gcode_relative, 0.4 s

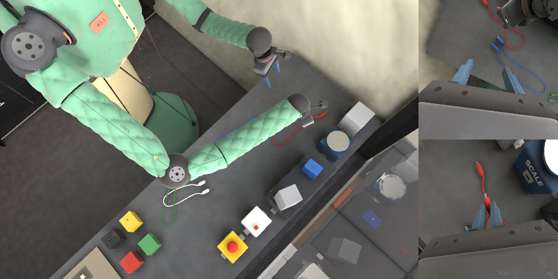R 864 131 71, 24 26 -94, 73 -69 0, 11. L 681 174 214, 34 -3 -94, -9 -100 0, 66. Base. Camera 825 -440 1336, -22 24 -95, 89 44 -9

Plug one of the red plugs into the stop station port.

T1 G91 G1 X-26.1 Y-92.7 Z13.8 A0.0 B0.1 C-11.2 S0.5
T2 G91 G1 X0.0 Y0.4 Z-0.1
